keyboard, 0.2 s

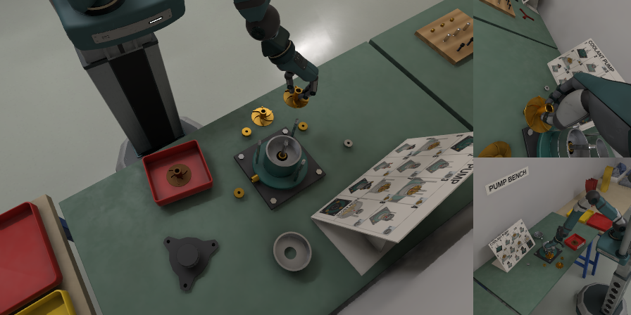R 172 669 544, 0 100 0, 95 0 -32, 13, tips 15 33 124, 21 63 125, 4 58 125. Base. Camera 837, 0 89 45, 100 0 0

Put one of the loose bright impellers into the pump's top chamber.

> a10 r27 s34 e4 x13
